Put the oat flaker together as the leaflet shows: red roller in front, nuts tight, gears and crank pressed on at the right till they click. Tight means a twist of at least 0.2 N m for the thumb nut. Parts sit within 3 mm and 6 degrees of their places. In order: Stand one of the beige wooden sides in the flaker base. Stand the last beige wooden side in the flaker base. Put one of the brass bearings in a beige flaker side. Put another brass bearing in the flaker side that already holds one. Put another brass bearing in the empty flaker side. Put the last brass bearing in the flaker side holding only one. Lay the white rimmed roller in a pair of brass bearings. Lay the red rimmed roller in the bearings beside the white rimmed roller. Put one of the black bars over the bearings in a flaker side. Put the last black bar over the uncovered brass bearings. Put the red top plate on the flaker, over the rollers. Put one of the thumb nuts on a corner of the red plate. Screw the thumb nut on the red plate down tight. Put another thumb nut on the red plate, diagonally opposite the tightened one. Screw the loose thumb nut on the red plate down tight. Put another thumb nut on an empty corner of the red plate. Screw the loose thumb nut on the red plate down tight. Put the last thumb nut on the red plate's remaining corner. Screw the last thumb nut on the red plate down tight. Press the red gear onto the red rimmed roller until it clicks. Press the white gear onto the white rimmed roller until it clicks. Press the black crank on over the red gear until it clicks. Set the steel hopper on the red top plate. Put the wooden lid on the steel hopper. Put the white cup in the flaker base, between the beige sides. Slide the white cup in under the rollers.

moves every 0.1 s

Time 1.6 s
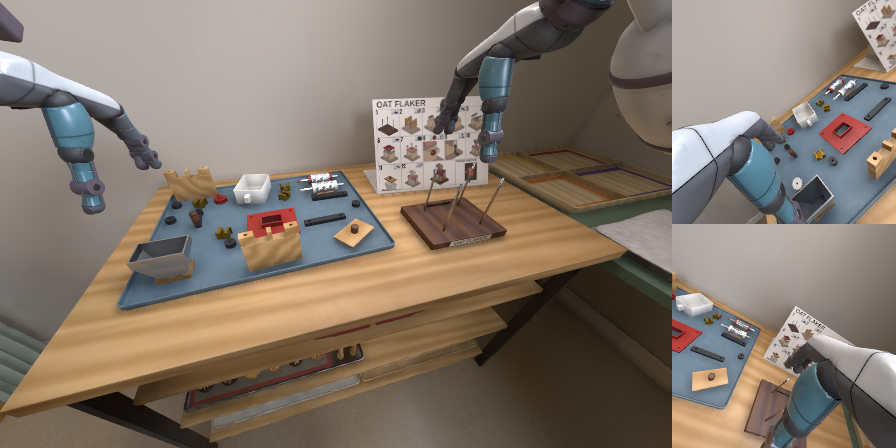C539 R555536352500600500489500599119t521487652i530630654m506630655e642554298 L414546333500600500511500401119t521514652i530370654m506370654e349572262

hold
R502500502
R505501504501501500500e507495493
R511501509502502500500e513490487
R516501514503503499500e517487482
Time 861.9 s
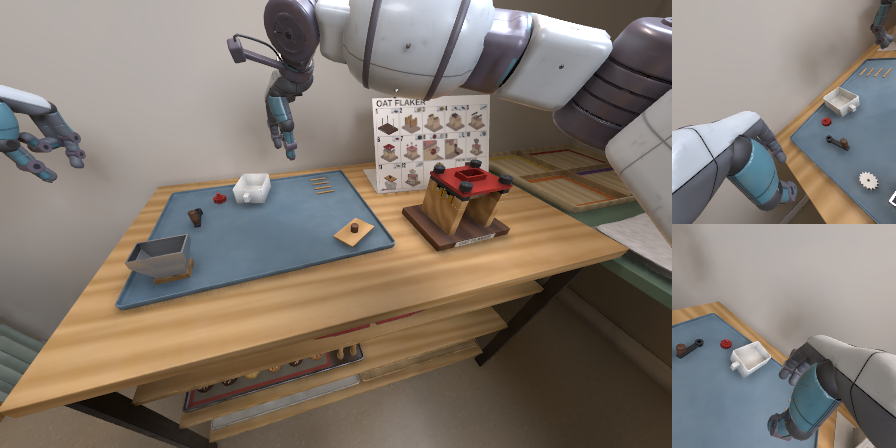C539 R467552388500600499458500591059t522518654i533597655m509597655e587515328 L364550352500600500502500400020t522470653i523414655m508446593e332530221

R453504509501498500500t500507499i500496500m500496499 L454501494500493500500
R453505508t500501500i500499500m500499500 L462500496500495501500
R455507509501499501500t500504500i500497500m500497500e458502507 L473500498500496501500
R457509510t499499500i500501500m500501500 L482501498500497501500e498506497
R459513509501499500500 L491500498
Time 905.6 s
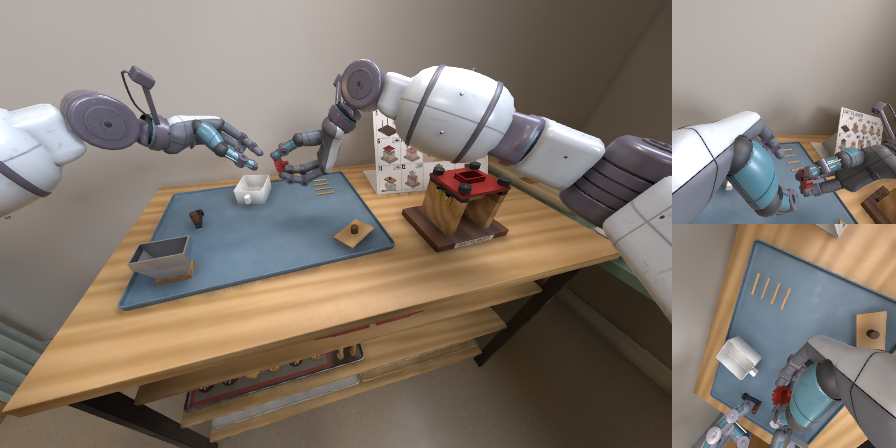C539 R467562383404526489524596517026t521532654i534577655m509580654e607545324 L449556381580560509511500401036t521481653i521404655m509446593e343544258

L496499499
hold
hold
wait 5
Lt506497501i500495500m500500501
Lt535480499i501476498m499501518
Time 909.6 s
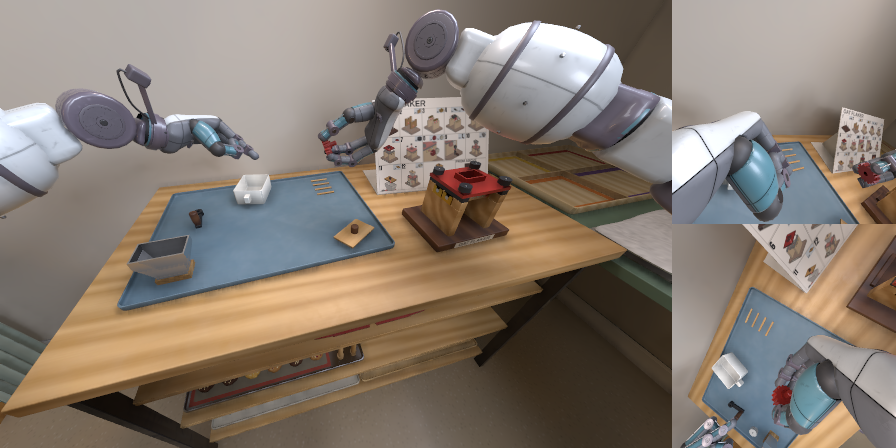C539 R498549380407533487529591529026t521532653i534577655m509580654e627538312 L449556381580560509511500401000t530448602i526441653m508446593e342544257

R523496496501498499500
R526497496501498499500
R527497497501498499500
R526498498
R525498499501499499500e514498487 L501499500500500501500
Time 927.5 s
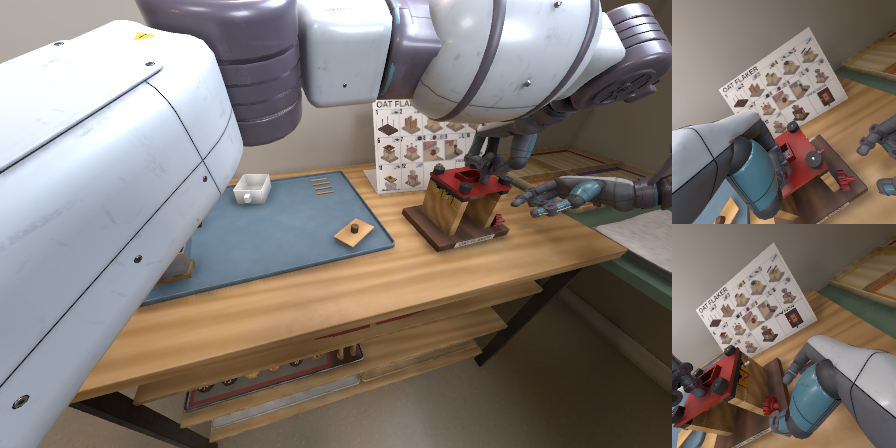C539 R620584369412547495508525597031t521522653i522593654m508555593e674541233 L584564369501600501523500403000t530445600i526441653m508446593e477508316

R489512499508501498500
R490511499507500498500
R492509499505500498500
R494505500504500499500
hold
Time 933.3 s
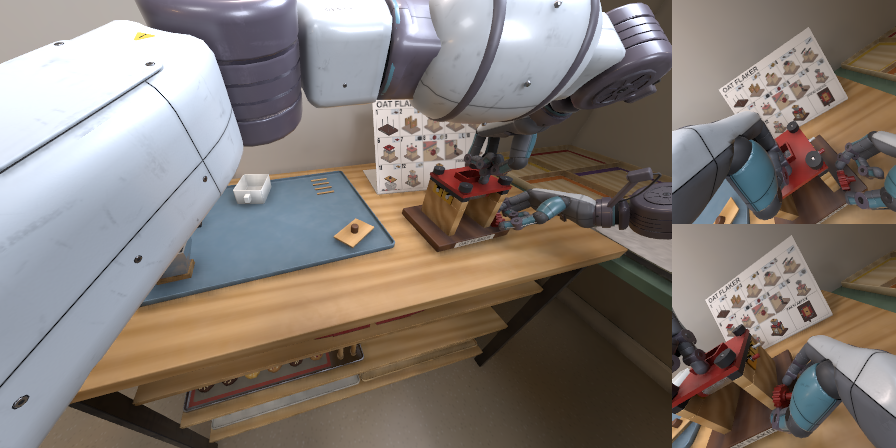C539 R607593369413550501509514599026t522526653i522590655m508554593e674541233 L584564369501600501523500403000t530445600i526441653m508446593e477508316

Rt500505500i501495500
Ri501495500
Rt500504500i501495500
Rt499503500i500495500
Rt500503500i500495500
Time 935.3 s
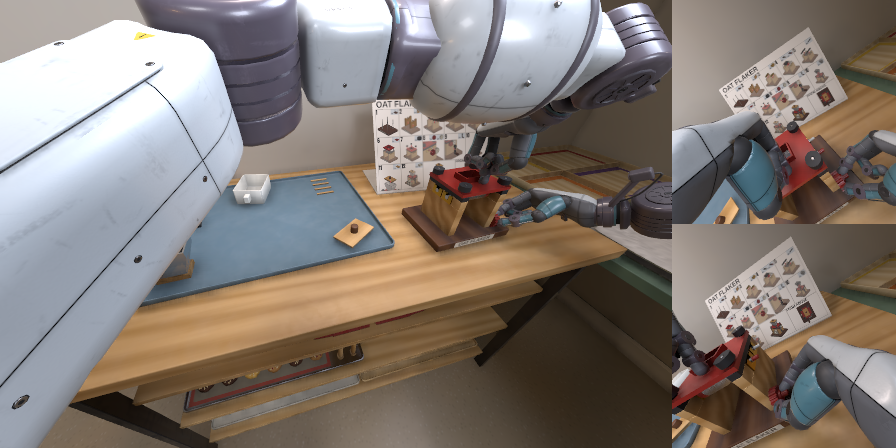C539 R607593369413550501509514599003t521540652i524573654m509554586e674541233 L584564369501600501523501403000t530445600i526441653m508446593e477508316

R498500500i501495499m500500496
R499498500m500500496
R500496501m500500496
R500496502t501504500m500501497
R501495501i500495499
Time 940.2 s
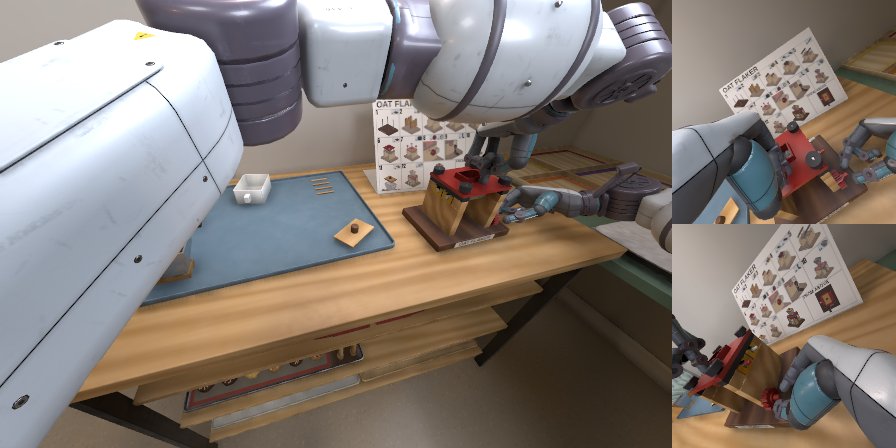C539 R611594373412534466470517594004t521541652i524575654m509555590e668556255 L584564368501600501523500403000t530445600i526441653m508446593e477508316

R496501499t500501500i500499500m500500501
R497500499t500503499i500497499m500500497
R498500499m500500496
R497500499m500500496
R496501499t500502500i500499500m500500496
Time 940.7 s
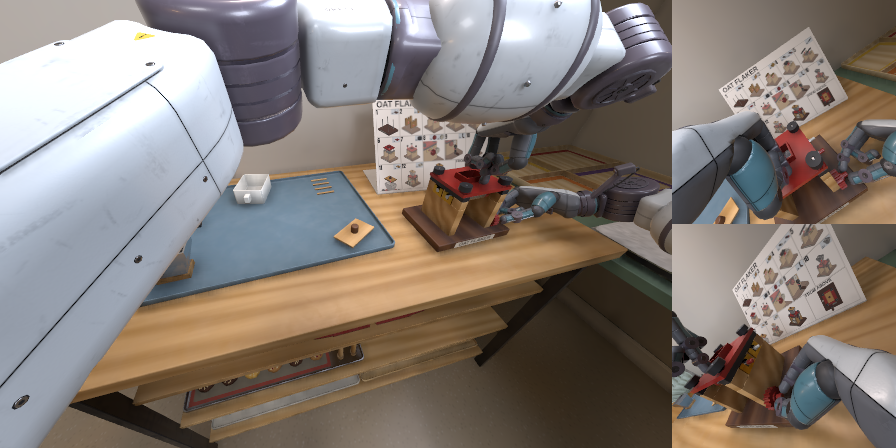C539 R609594372412534466470518594000t522543651i524572653m509554588e668556255 L584564369501600501523500403000t530445600i526442653m508446593e477508316

R497501499m500500496
R498500499i500499500m500500496
R498500499m500500496
Rm500500496
Rt500498501i500502501m500501498
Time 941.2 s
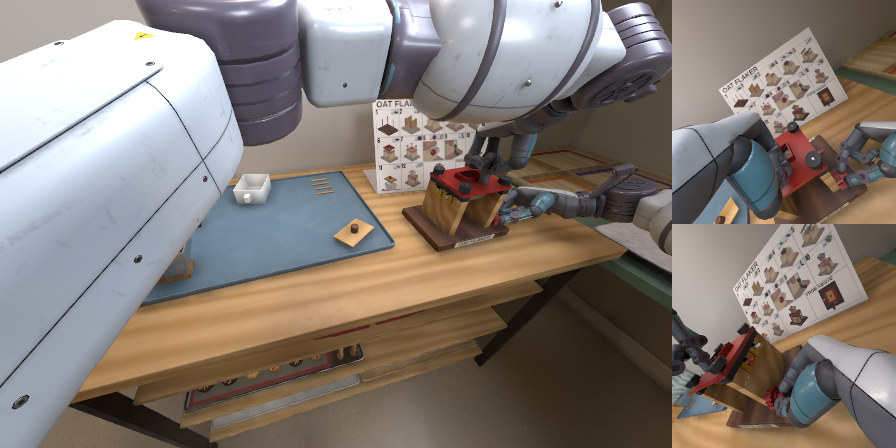C539 R609594372412534466470518594000t522544652i524572653m509555581e668556254 L584564369501600501523500403000t530445600i526441653m508446593e477508316

Rm500500501
Rt500497501i499504501m500500504
Rt500496501i499505501m500500508
Ri499506501m500500508
R500500500m500500507
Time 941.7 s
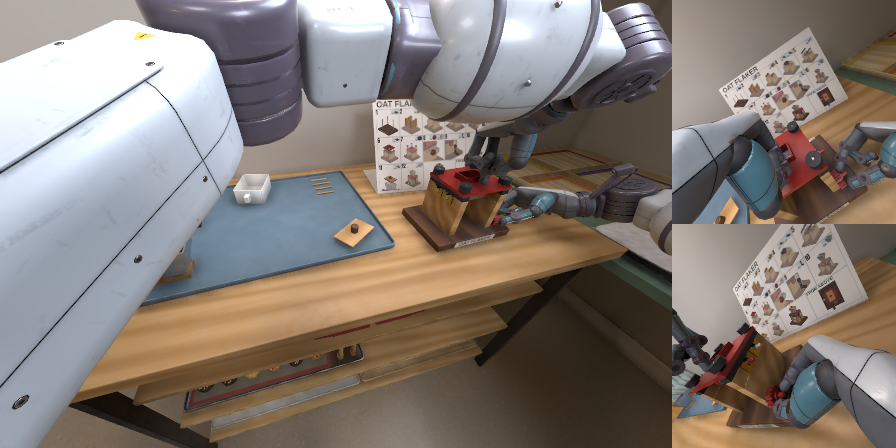C539 R608594372412534466470518594007t521539653i524578655m509555589e668556254 L584564369501600501523500403000t530445600i526441653m508446593e477508316

Ri500501500m500500505
hold
Ri500499500
hold
Ri500499500
Rt500503499i500498499m500500499
R500499501t500506499i500495499m500499496
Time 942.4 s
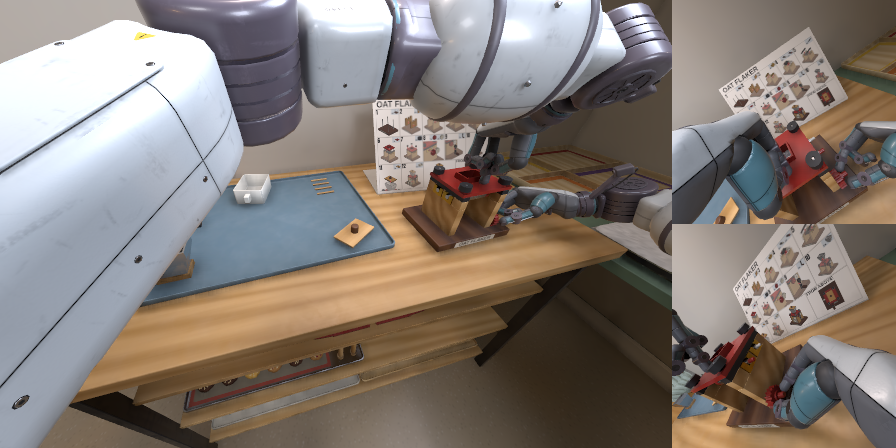C539 R609594372412534466470518594005t521540653i524576654m509555592e668556254 L584564369501600501523500403000t530445600i526442653m508446593e477508316

Rt500501500i500499500m499500500
Rt500502500i500498500m500500499
Rt500497501i500502501m500500502
hold
hold
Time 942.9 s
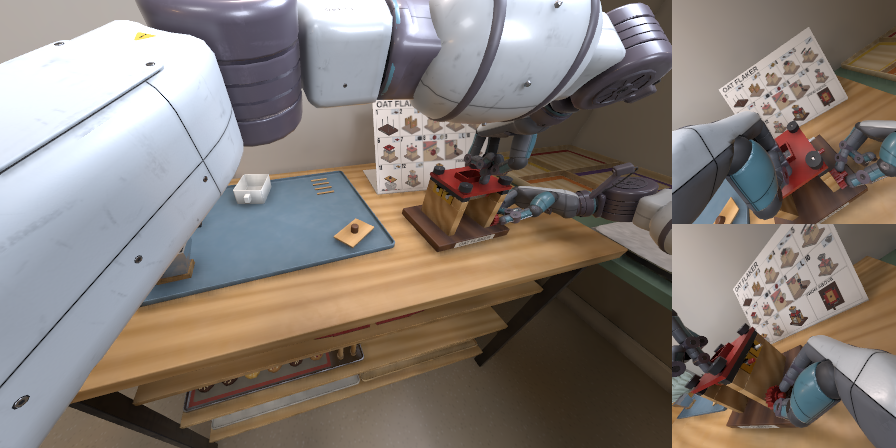C539 R609594372412534466470518594005t521540653i524576655m509554592e668556254 L584564368501600501523500403000t530445600i526441653m508446593e477508316

hold
hold
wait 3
Rt500503500i500498500
Rt500506500i500495500
Ri500494500
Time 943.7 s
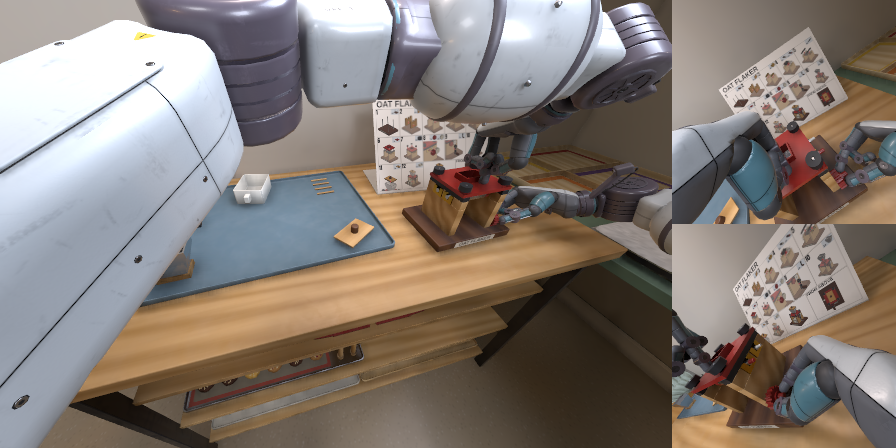C539 R609594372412534466470518594000t521544653i524574655m509554592e668556254 L584564368501600501523500403000t530446600i526440654m508446593e477508316

Rt500505500i501494500
Rt500501499i500497499
R499500500t500506498i501493498m500500498
Rt500507498i501492498m500499496
hold
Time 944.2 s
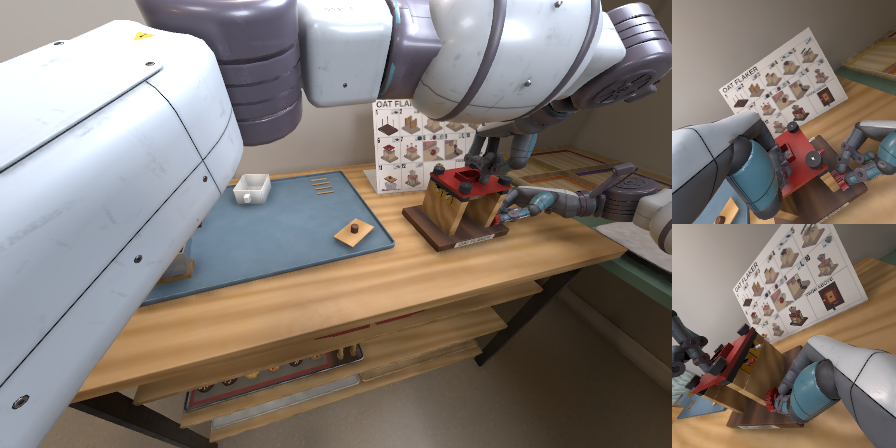C539 R609593372412534466470518594000t521546653i524570655m509554590e668556254 L584564369501600501523500403000t530445600i526441653m508446593e477508316

Rm500500496
Rm500500496
Rt501505499m500500496
Rm500500496
Rm500500497
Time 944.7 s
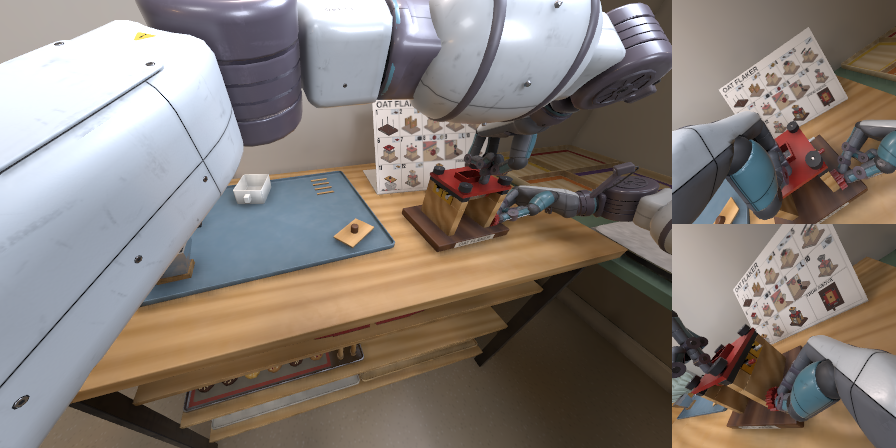C539 R609593372412534466471517594000t522549653i525566655m509554584e668556254 L584564369501600501523500403000t530445600i526441653m508446593e477508316

Rt500504499m500501497
hold
Ri500498499m500501500
Rt499502499
Ri500499499m500500502
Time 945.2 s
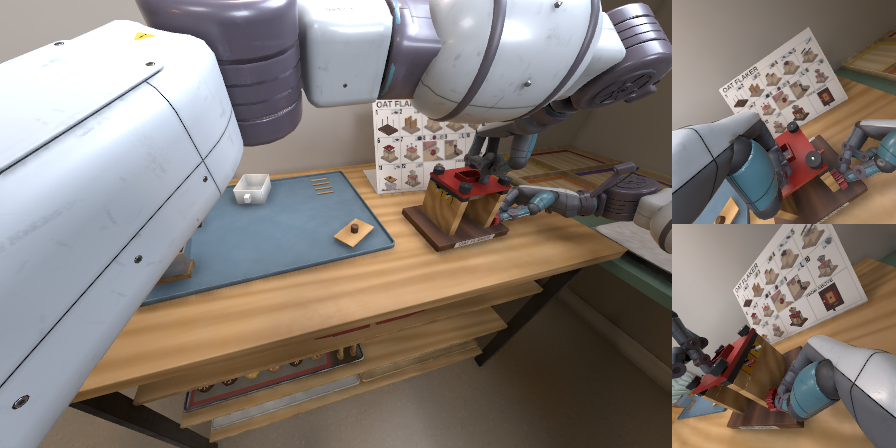C539 R609593372412533466471517594000t522549653i525566654m509555582e668556255 L584564369501600501523500403000t530445600i526441653m508446593e477508316

Ri500499500m500500502
Rt499502500m500500502
Rm500500502
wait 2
Rm500500501
R499501500
hold
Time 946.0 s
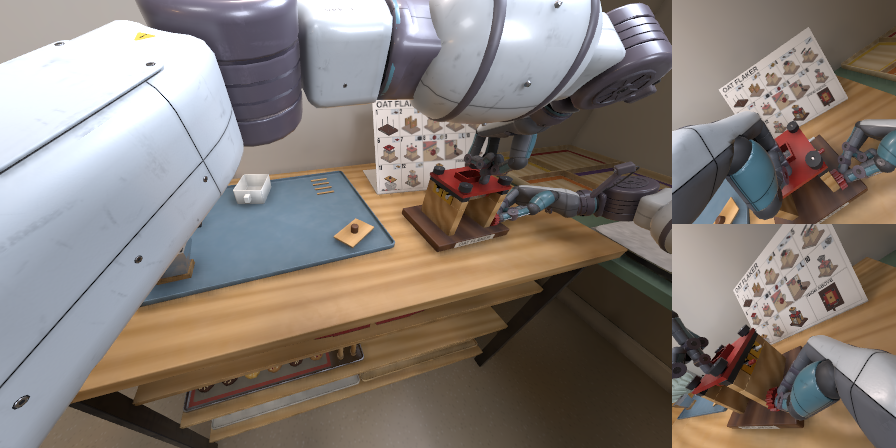C539 R609593372412533466470517594000t522549653i525566654m509555586e668556255 L584564369501600501523500403000t530445600i526441653m508446593e477508316

R500500500
R500499500
R501498500
R501498500
R502498501
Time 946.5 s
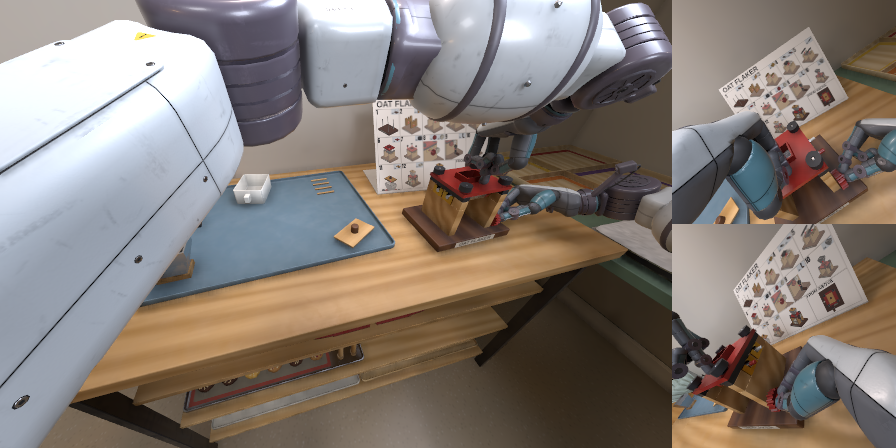C539 R609592372412534466470518594000t521550653i525566655m509555586e668556254 L584564368501600501523500403000t530445600i526441653m508446593e477508316

R502498501
hold
R500499500
hold
hold
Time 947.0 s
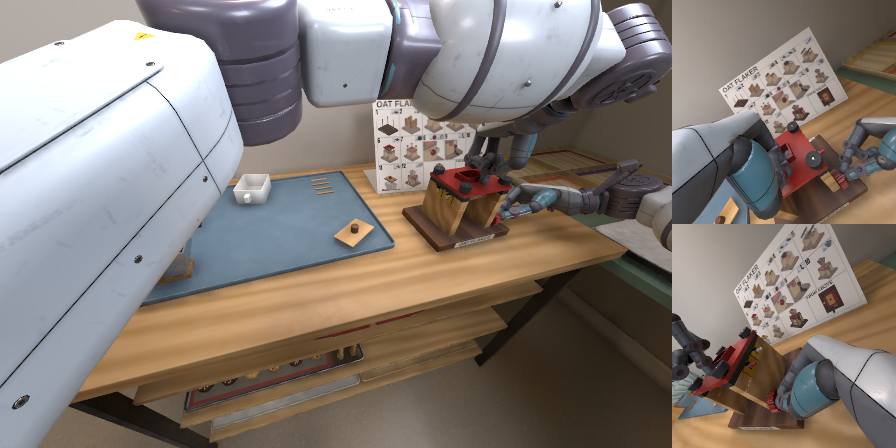C539 R610592373412534466470518594000t521550653i525565654m509555586e668556255 L584564369501600501523500403000t530445600i526441653m508446593e477508316

hold
hold
Rt501500500i500501500m500500501
Rt500496500i499505500m500500503
Rt500491500i499509500m500500506
Rt500490501i499510501m500500506
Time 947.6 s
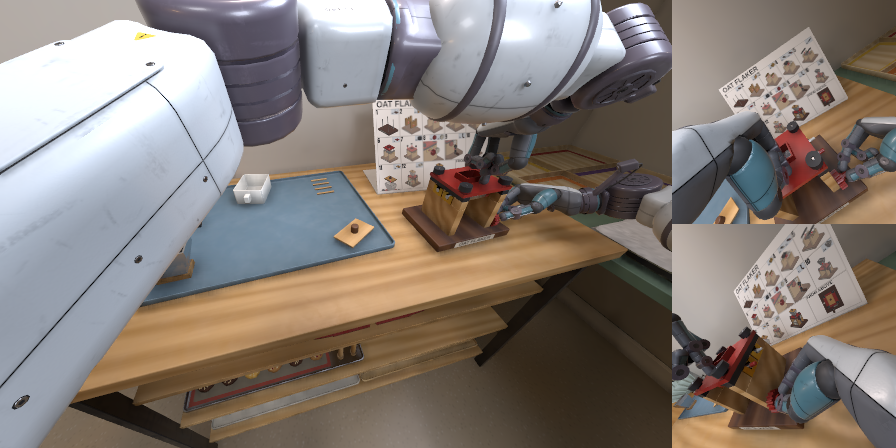C539 R610592373412534466470518594000t521547653i524570654m509555589e668556255 L584564369501600501523500403000t530445600i526441653m508446593e477508316

hold
Rt500496500
hold
hold
hold
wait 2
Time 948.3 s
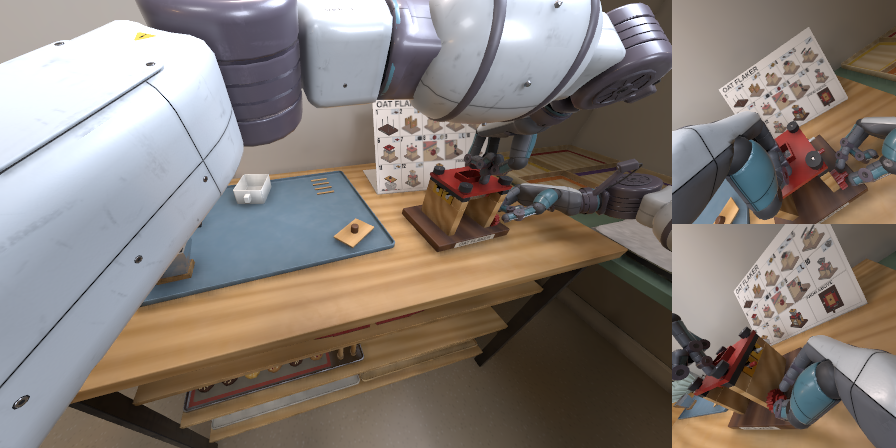C539 R610592373412534466470518594006t521539653i524576655m509555593e668556255 L584564369501600501523500403000t530445600i526441653m508446593e477508316

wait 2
R500501500
R500502500
R500502500
R500502500
R500502499
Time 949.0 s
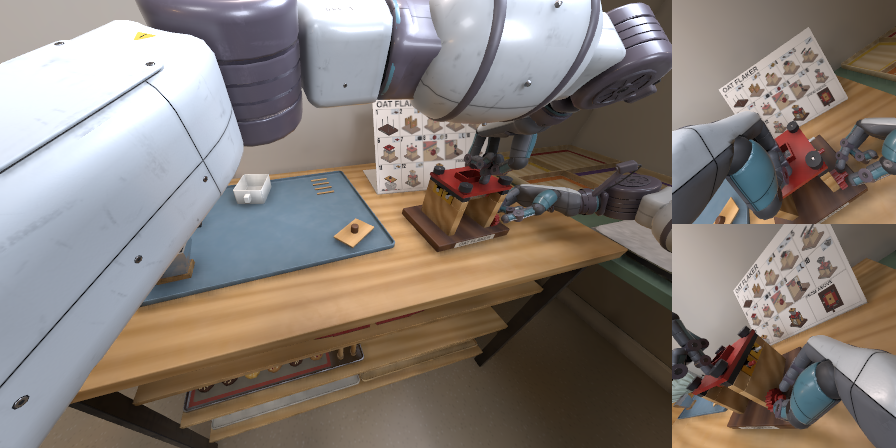C539 R610592373412534466470517594006t521539653i524577655m509555593e668556255 L584564369501600501523500403000t530445600i526442653m508446593e477508316

R499503499
hold
R499502499
R499501499
R498500500
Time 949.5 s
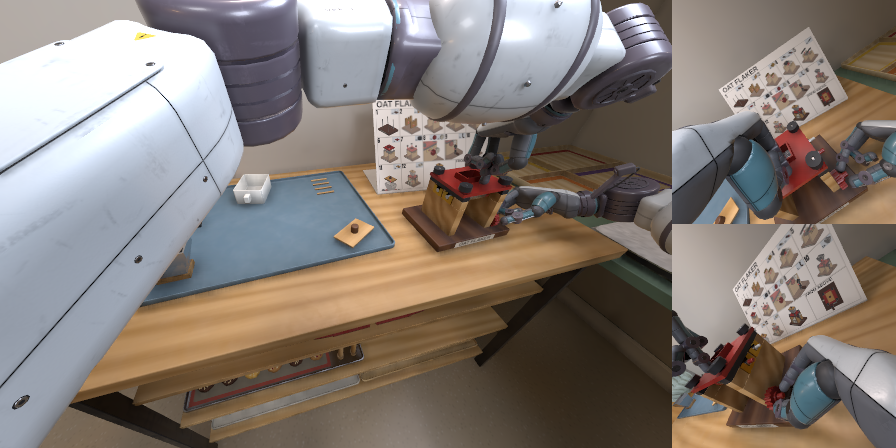C539 R609594372412534466470518594006t521539653i524577655m509555593e668556254 L584564368501600501523500403000t530445600i526442653m508446593e477508316

hold
hold
hold
hold
hold
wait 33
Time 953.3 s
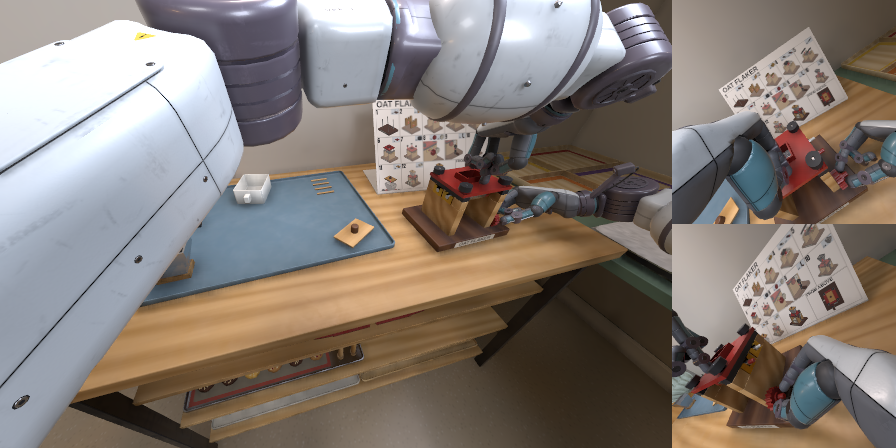C539 R609593372412534466470518594006t521539653i524577655m509555593e668556254 L584564369501600501523500403000t530445600i526442653m508446593e477508316

hold
hold
hold
hold
hold
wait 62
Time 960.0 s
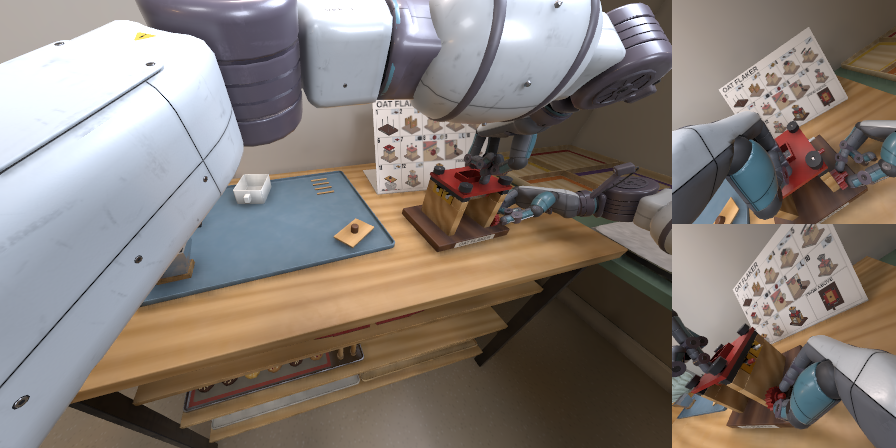C539 R609593372412534466470518594006t521539653i524577655m509555593e668556254 L584564368501600501523500403000t530445600i526442653m508446593e477508316

hold
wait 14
R499501500500502500500
R499501499500503500500
R500501499500504500500
R500500500500504500500
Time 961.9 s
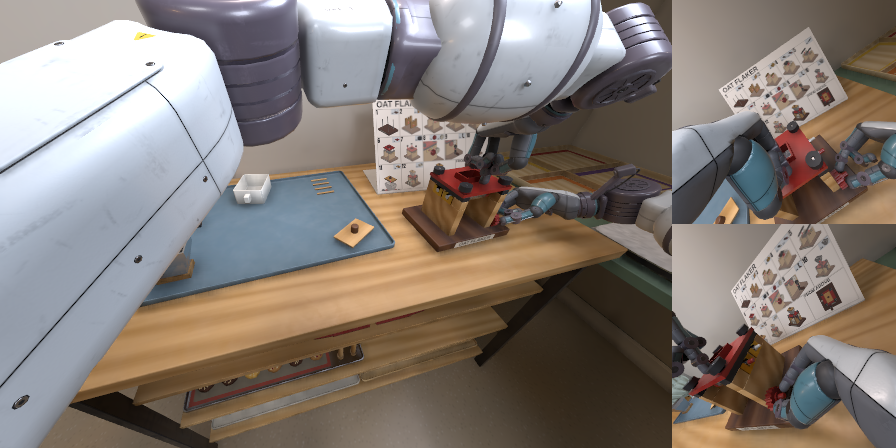C539 R609594372411534469474518595006t521539653i524577655m509555593e669555252 L584564369501600501523500403000t530445600i526442653m508446593e477508316

R500501499500504500500
R501501499500504500500
hold
hold
hold
hold
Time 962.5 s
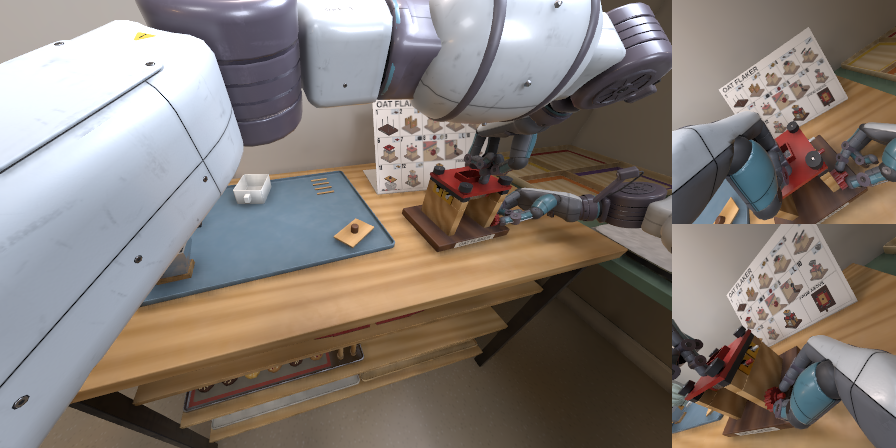C539 R609594372410533474479518596006t521539653i524577655m509555593e670554250 L584564368501600501523500403000t530445600i526441653m508446593e477508316

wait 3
Rt500501500i500499500
hold
Rt500500501
Rt500503500i500496499m500500498
Rt500501500i500497500m499500500
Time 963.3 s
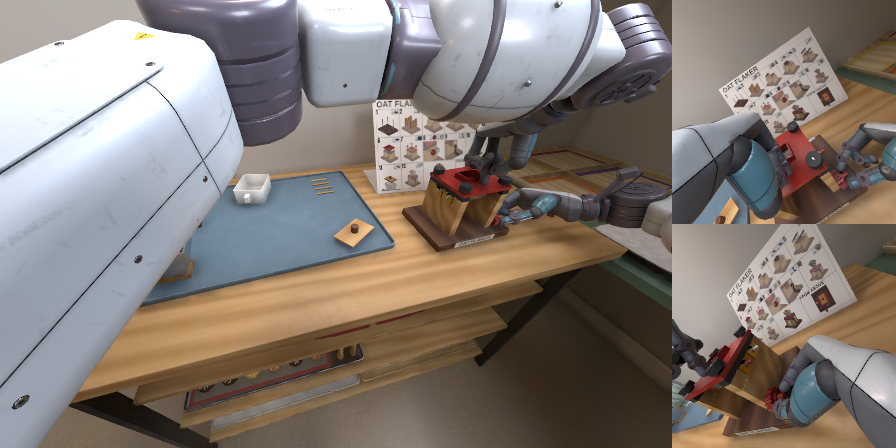C539 R609594372410533474479518596005t521540654i524575655m509555593e670554250 L584564369501600501523500403000t530445600i526441653m508446593e477508316

Rt500502500i500499500
Rt500503499i500498499m500500499
Rt500501500i500499500m501500500
Rt500501500i500499500
Rt500502500i500498500m500499499
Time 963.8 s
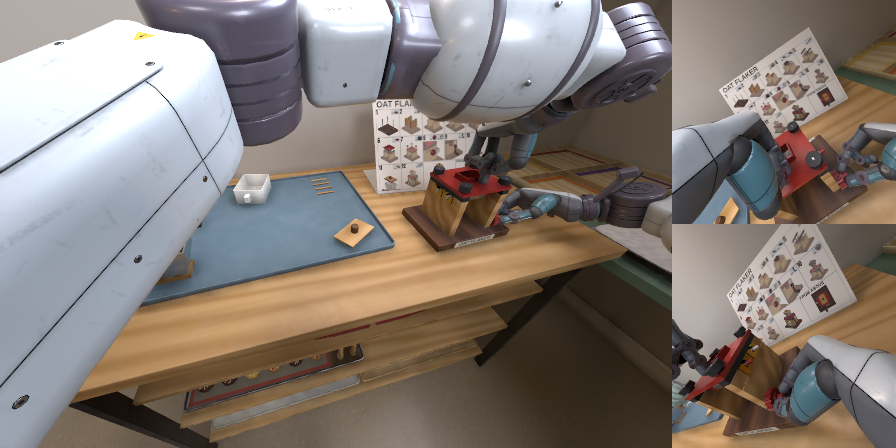C539 R609594372410533474478518596001t522542653i524572655m509555592e670554250 L584564368501600501523500403000t529446600i526439654m508446593e477508316

Rt500503499m500500497
Rt500501500i500499500m500500501
Rt500502499i500498499m499500500
Rm500500499
Rm500500496
Rt500502500i500499500
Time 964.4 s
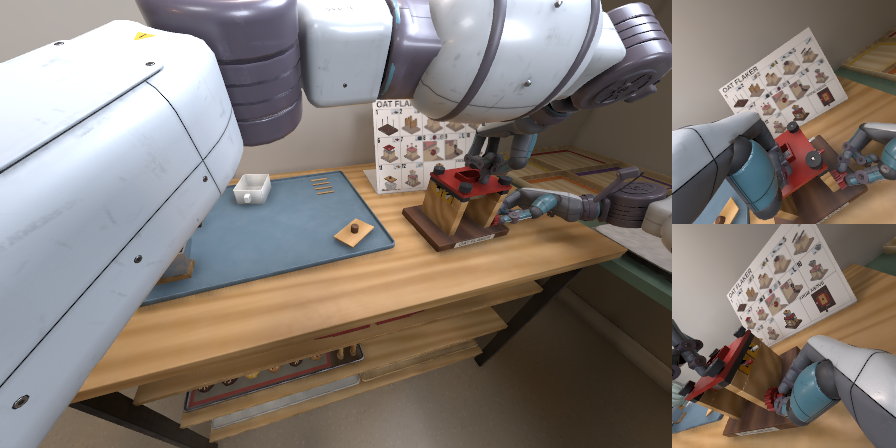C539 R609594372410533474478518596000t522544652i524570654m509555590e670554250 L584564368501600501523500403000t530445600i526441653m508446593e477508316

Rm500500497
hold
hold
R499500500
R499499500
R500499500
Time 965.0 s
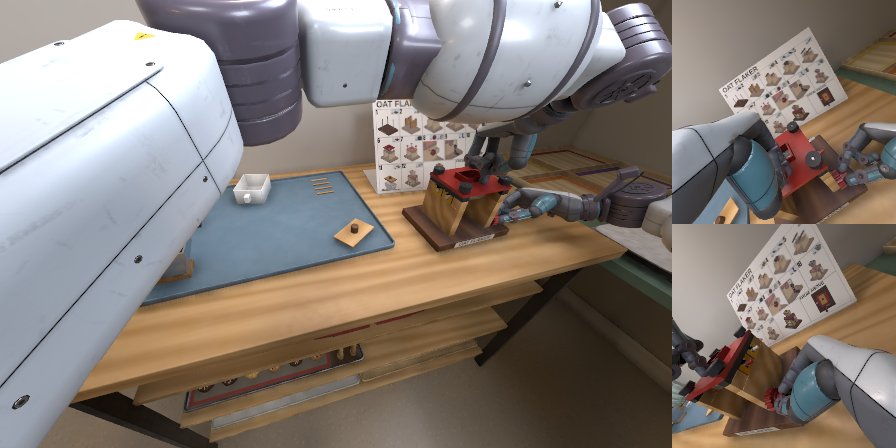C539 R609594372409533474479518596000t522544653i524570655m509555587e670554250 L584564368501600501523500403000t529446600i526440654m508446593e477508316

R501499500
R502498500
R501498500
R501498500
R501499501
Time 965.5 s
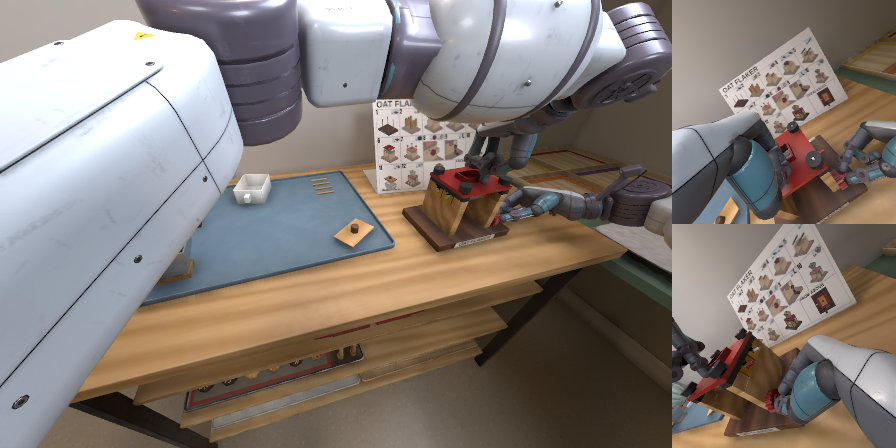C539 R610593372410533474478518596000t522545653i524570654m509555587e670553250 L584564369501600501523500403000t530445600i526441653m508446593e477508316

Rm500500501
hold
Ri500501500
Rm500500501
hold
Ri500499500
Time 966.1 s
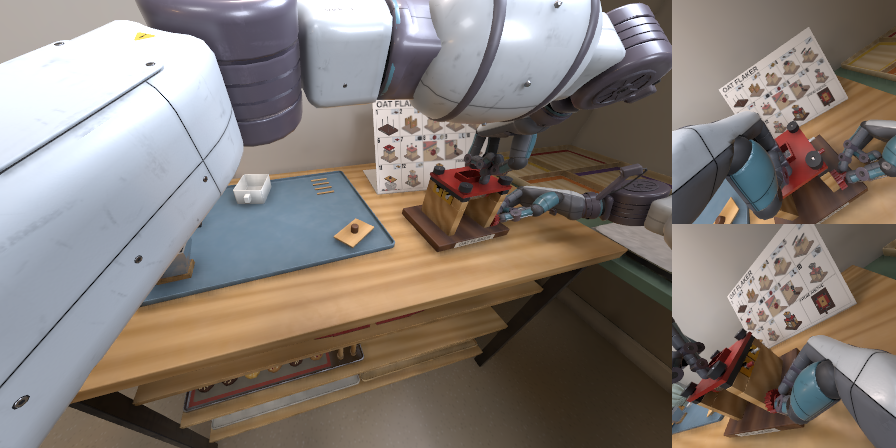C539 R610593372410533474478518596000t522546653i524570654m509555588e670553250 L584564369501600501523500403000t530445600i526442653m508446593e477508316

Rt500501500
Rm500500499
Ri500499500
hold
Ri500501500
Ri500499500m500500501
Rt500499500i500501500
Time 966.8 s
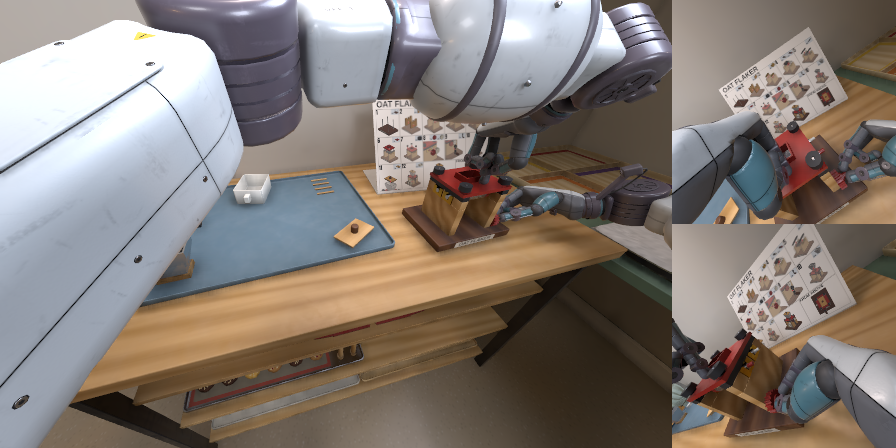C539 R610593372410533474478518596000t522546653i524569655m509555588e670553250 L584564369501600501523500403000t530445600i526441653m508446593e477508316

Ri500501500m500500502
Rt500498500i500503500m500500502
Rt499495500i499506500m500500503
Rt500493500i499507500m500500503
hold
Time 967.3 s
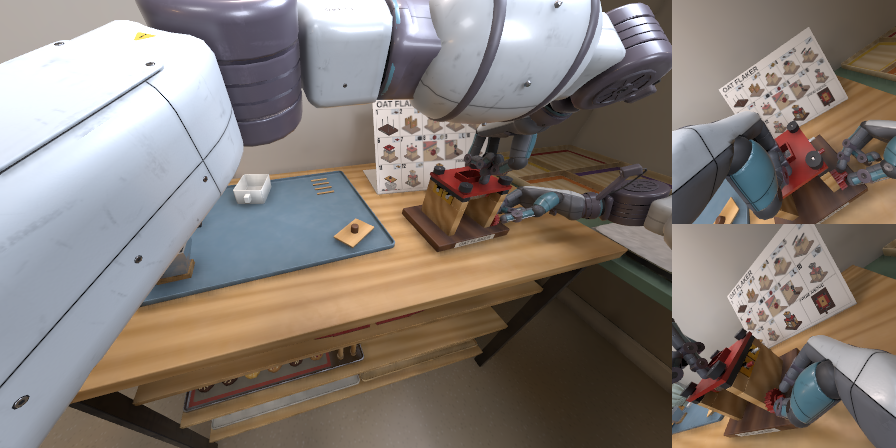C539 R610593372410533474478518596005t521540653i524576654m509554592e670553250 L584564369501600501523500403000t530445600i526441653m508446593e477508316

hold
hold
hold
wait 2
R501500500501500499500
R502499500501500498500
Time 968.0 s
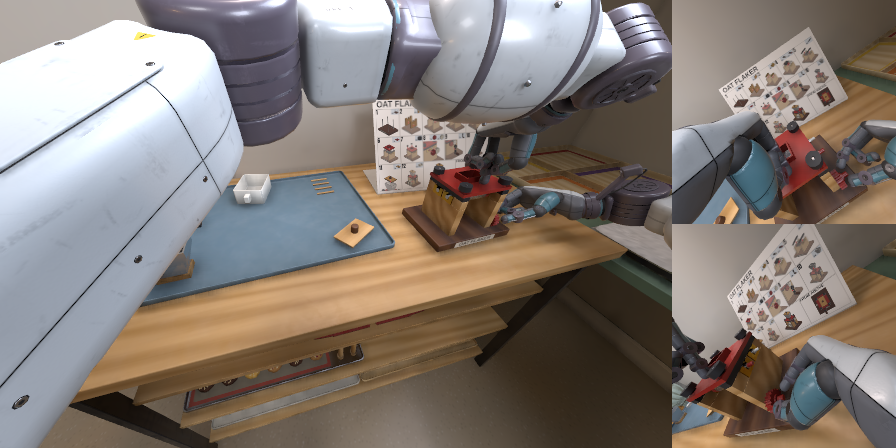C539 R610593372410534474479517596007t522538653i524578654m509555592e670553250 L584564368501600501523500403000t530445600i526442653m508446593e477508316

R503497500502500497500
R504497501502500495500t500498500i500502500
R505496501503500494500
R505495502504499493500t500497500i500503500
R503495501504499492500t500497500i500503500
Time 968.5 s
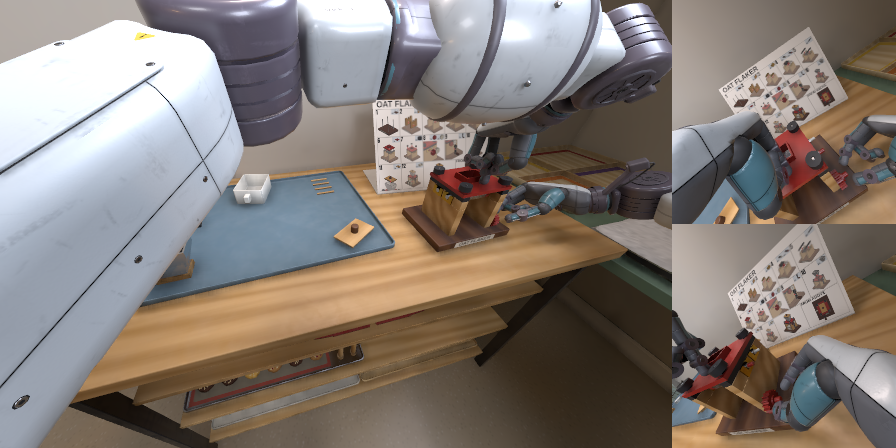C539 R612591373413543475480514597010t521536653i524580654m509555592e670552249 L584564368501600501523500403000t530445600i526441653m508446593e477508316

R501495500504500492500i499503500
R500496499504500492500t500497500i499503500
R499495500504499492500
R498495500504499492500t500496500i499504500
R497495500504499492500i500502500
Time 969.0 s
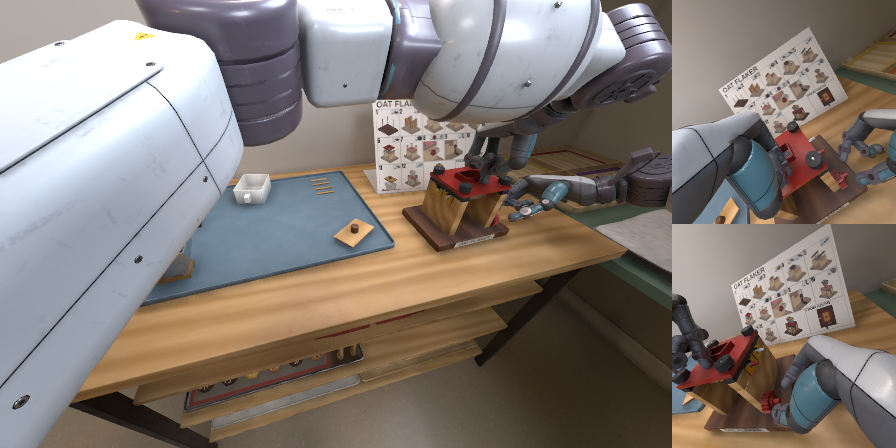C539 R612590373420556478480511597016t521533653i523583654m509555592e671550247 L584564369501600501523500403000t530445600i526442653m508446593e477508316

R497496499504500492500t500495500i499505500
R498496499504500492500t500498500i500502500
R497496497504499493500t500495500i499505500
R496497497504499493500t500498500i500502500
R495497498504499493500t500495500i499505500
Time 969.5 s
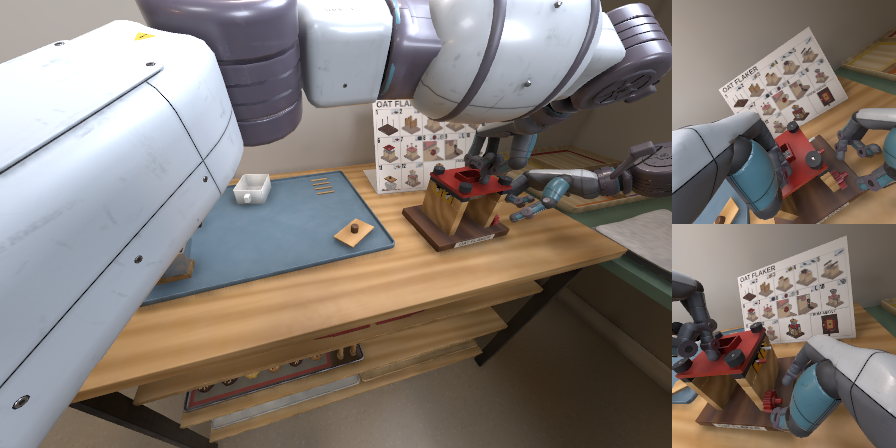C539 R611588372430569482480506598025t521527653i522590655m509555592e672547245 L584564368501600501523500403000t530446600i526440654m508446593e477508316

R496497499503500494500t500496500
R496498499502500496500
R498499498502500497500i500501500
hold
R500500500500500500500
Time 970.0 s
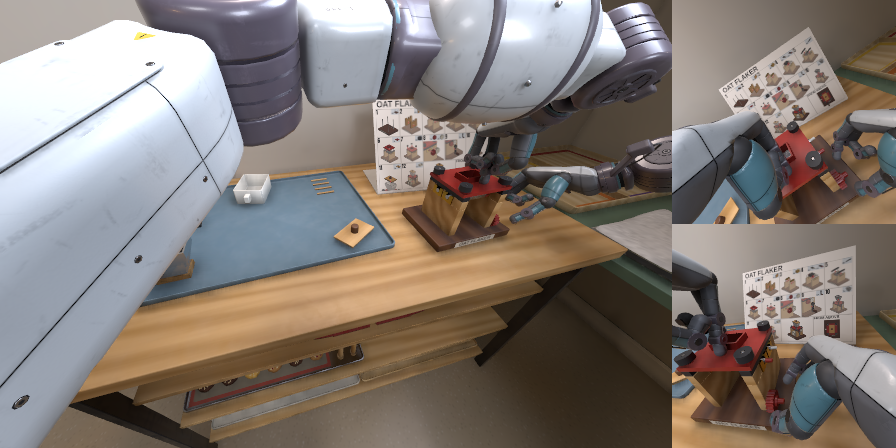C539 R610587372435575485480503598030t521523653i522593655m509555592e672546243 L584564368501600501523500403000t530445600i526442653m508446593e477508316

hold
hold
hold
hold
hold
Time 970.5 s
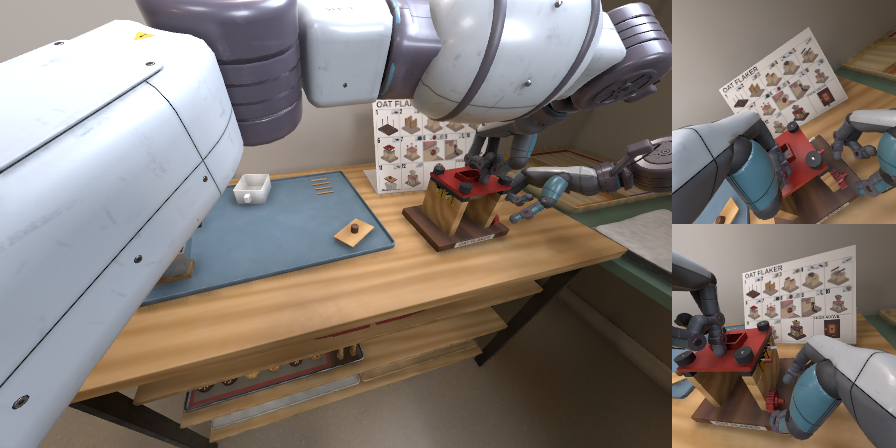C539 R610587372435574484480503598030t521523653i522593655m509555592e672546243 L584564369501600501523500403000t530445600i526441653m508446593e477508316

R500500500
hold
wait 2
R499501500
R498501500
R497502500
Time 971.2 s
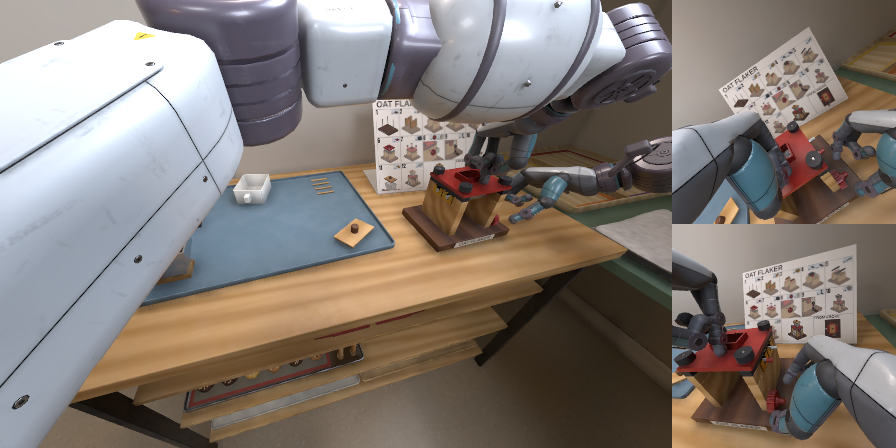C539 R609588372435574484480503598030t521523653i522593655m509555592e672546243 L584564369501600501523500403000t530445600i526442653m508446593e477508316

R497503501500499500500
R497504500
R496504500500499500500
R496504500
R496503499
